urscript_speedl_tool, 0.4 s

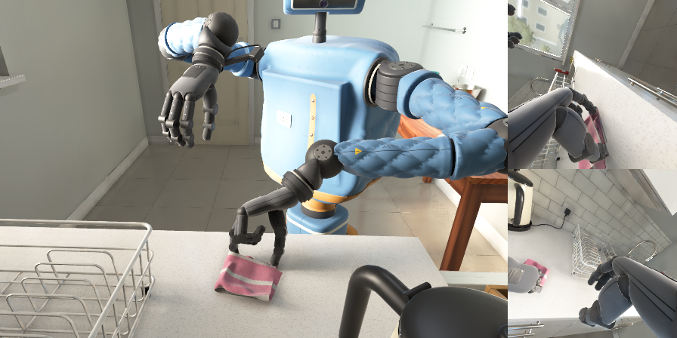R -111 226 621, -3 99 -11, -50 -12 -86, 45, tips 17 16 124, 26 77 125, 6 78 125, -15 78 121. L -2 418 503, -15 85 -51, 99 9 -14, 38, tips 16 -8 123, 27 -82 125, 6 -44 75, -13 -40 66. Camera 1346, 0 43 90, 100 1 0

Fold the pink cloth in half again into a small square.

speedl(in_tool([0.000, 0.000, 0.000, 0.00, 0.00, 0.00]), a=5) # right
rq_move(136) # right
set_thumb([0.000, 0.000, 0.000]) # right
set_index([0.000, 0.000, 0.000]) # right
set_middle([0.000, 0.000, 0.000]) # right
set_ring([0.000, 0.000, 0.000]) # right
speedl(in_tool([0.008, 0.002, -0.023, -0.01, 0.00, 0.01]), a=5) # left
rq_move(188) # left
set_thumb([-0.003, -0.029, 0.000]) # left
set_index([-0.002, 0.020, 0.000]) # left
set_middle([0.000, 0.000, -0.011]) # left
set_ring([0.000, 0.000, -0.008]) # left
